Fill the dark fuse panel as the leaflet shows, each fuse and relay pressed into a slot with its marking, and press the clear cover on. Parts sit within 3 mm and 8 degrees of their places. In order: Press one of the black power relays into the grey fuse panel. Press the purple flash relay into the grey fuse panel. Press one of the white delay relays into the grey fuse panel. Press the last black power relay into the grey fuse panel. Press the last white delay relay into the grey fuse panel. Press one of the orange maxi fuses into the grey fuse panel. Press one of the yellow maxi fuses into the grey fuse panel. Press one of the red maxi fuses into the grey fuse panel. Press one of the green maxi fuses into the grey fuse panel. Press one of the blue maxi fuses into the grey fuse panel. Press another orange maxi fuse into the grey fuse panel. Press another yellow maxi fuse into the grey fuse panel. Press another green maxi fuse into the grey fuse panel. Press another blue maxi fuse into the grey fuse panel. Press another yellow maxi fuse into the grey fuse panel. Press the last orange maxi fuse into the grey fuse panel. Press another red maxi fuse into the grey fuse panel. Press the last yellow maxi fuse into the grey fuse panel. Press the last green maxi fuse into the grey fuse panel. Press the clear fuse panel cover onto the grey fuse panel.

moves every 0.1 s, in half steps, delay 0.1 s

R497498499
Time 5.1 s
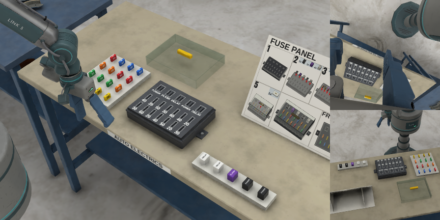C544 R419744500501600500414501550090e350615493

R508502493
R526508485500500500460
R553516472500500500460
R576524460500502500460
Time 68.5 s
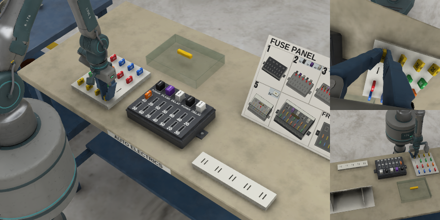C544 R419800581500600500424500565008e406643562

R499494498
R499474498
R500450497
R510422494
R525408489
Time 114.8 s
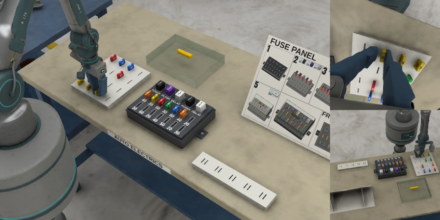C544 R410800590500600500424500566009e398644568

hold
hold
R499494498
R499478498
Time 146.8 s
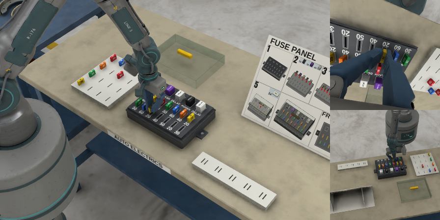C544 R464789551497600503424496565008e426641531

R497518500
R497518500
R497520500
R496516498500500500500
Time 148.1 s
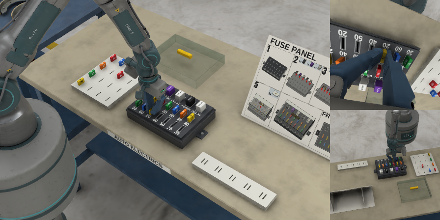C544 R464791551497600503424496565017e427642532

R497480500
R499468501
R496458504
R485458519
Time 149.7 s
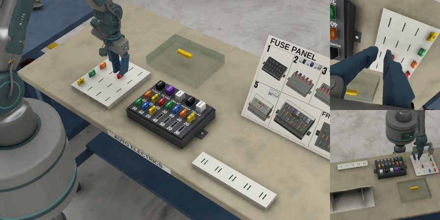C544 R429781602499600501425499566019e400637559

R436498591
R437500592500500500500
R440506589500500500500
R448526574
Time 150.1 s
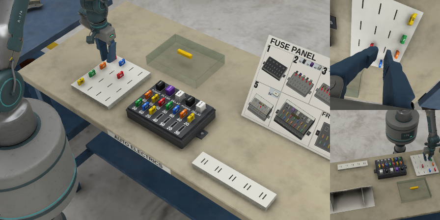C544 R415782621500600500425500566019e391642569

R460544555
R478548530
R494538511
R500520500
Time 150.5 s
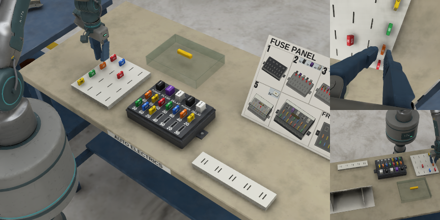C544 R410791629500600500425500566019e390650577

hold
hold
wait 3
R500496497
hold
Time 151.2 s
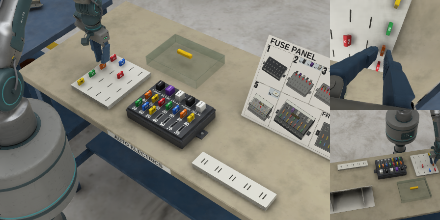C544 R410792629500600500425500566019e390650577

hold
R500498497
hold
R500500497
R500508497
R499518496
R499526496
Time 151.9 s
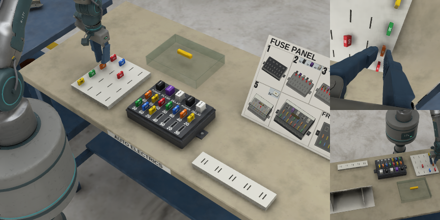C544 R410793629500600500425500566019e391651578

R499530496
R502526496
R502516496
R502506496
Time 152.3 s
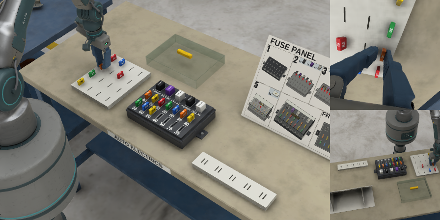C544 R410799629500600500425500566019e392655581

hold
hold
R499496498502498499481
hold
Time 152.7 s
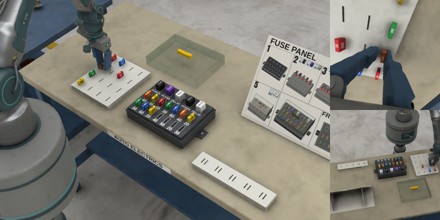C544 R410800628500600500424500565019e392655581

R500498497500500500500
R500498497
hold
hold
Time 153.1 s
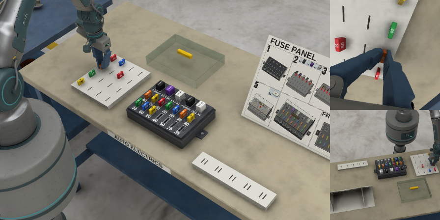C544 R410800628500600500424500565008e392655581

R500486497
R500466497
R503440495
R508416485
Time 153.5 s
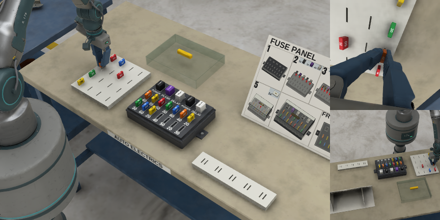C544 R410794628500600501424500565008e391651578

R522412468
R538426443
R553454423
R560478414
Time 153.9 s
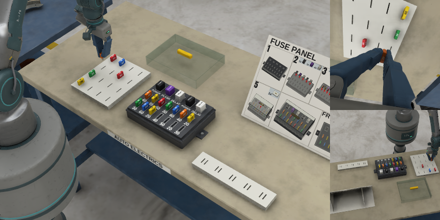C544 R418779618500600501424499565008e392639566

R562492410498500501500
R563498408
R563498408500500500500
R563498408501500502500
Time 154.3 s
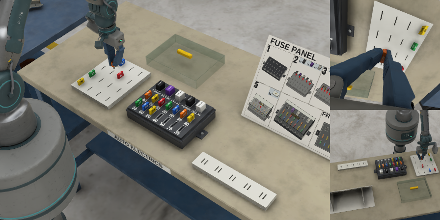C544 R431778600499600501424498565008e400635556

R563498408
R564498409500500500500
R561498409
R562498410500500500500
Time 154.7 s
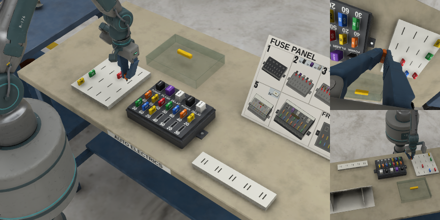C544 R445778581498600503424497565008e408634545

R562498410
R561498410
R561498410500500500500
R561498410
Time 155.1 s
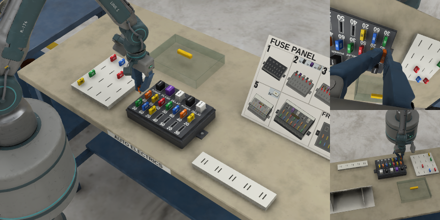C544 R458778562497600504424495565008e416634534

R558504415
R552514423
R538524444
R521528470
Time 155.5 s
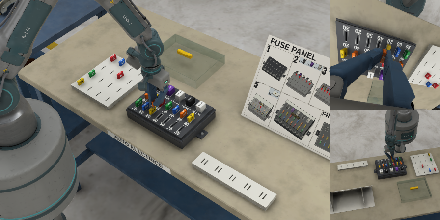C544 R469781546497600504424495565008e424637526

R508522490
hold
R496500498
R496498498
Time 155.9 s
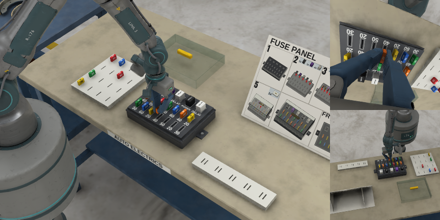C544 R470785545497600503424496565008e426639526

hold
R497502500
R496508501
R494514500
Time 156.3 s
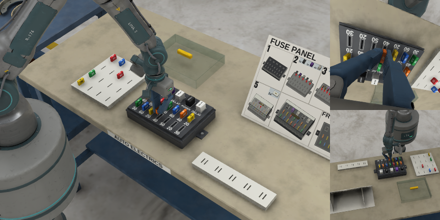C544 R470786545497600503424496565008e427640527

R494514500
R496512498500502500500
R497512500
R497516500500500500500
